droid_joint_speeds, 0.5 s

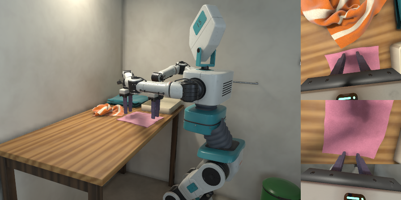R joints 101 9 -99 101 -81 81 86, 374 26 843, 1 0 -100, 7 -100 0, 43. L joints 88 7 -82 52 -95 92 48, 588 49 841, 0 -5 -100, 6 -100 5, 43. Torso joints 263. Base. Camera -400 1242 1290, 54 -81 -23, -82 -56 4

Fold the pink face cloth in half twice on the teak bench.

[-0.01, -0.01, -0.01, 0.00, -0.02, -0.01, 0.01, 0.66, 0.00, -0.08, -0.03, -0.11, -0.02, 0.01, -0.02, 0.66, 0.000, 0.000, 0.000, 0.000]
